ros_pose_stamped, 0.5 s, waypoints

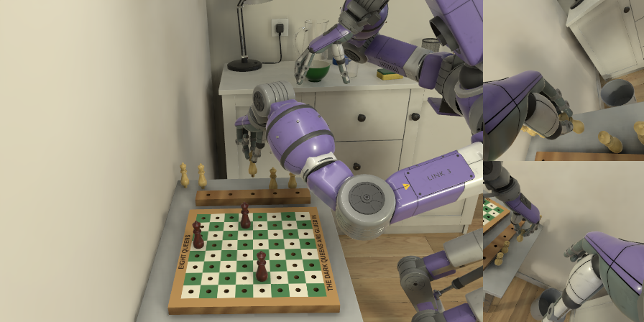R 438 -159 248, 0 0 -100, 100 0 0, 96, tips 15 -12 123, 21 106 124, 4 106 125, -13 107 122. L 609 -18 99, 11 -4 -99, -50 86 -8, 5, tips 15 -35 124, 24 -55 125, 6 -56 125, -10 -41 59. Base. Camera 500 913 581, 13 -87 -47, -99 -12 -4
right_pose: {position: {x: 0.4377, y: -0.1588, z: 0.2484}, orientation: {x: -0.707, y: -0.707, z: 0.000, w: 0.000}}
right_gripper: {position: 0.0960}
right_thumb: {thumb_x: 0.0149, thumb_y: -0.0120, thumb_z: 0.1231}
right_index: {index_x: 0.0211, index_y: 0.1056, index_z: 0.1242}
right_middle: {middle_x: 0.0039, middle_y: 0.1062, middle_z: 0.1253}
right_ring: {ring_x: -0.0126, ring_y: 0.1067, ring_z: 0.1216}
left_pose: {position: {x: 0.6088, y: -0.0180, z: 0.0988}, orientation: {x: -0.260, y: 0.964, z: -0.031, w: 0.047}}
left_gripper: {position: 0.0052}
left_thumb: {thumb_x: 0.0152, thumb_y: -0.0352, thumb_z: 0.1241}
left_index: {index_x: 0.0235, index_y: -0.0550, index_z: 0.1254}
left_middle: {middle_x: 0.0062, middle_y: -0.0558, middle_z: 0.1253}
left_ring: {ring_x: -0.0099, ring_y: -0.0408, ring_z: 0.0593}
base: {forward: 0.0000, left: 0.0000, turn_left: 0.000}

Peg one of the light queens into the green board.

right_pose: {position: {x: 0.4376, y: -0.1585, z: 0.2486}, orientation: {x: -0.707, y: -0.707, z: 0.000, w: 0.000}}
left_pose: {position: {x: 0.5732, y: 0.0683, z: 0.1283}, orientation: {x: -0.260, y: 0.964, z: -0.031, w: 0.046}}
left_gripper: {position: 0.0000}
left_thumb: {thumb_x: 0.0160, thumb_y: -0.0427, thumb_z: 0.1221}
left_index: {index_x: 0.0229, index_y: -0.0524, index_z: 0.1247}
left_middle: {middle_x: 0.0061, middle_y: -0.0520, middle_z: 0.1235}
left_ring: {ring_x: -0.0099, ring_y: -0.0420, ring_z: 0.0571}
base: {forward: -0.0008, left: 0.0000, turn_left: 0.000}
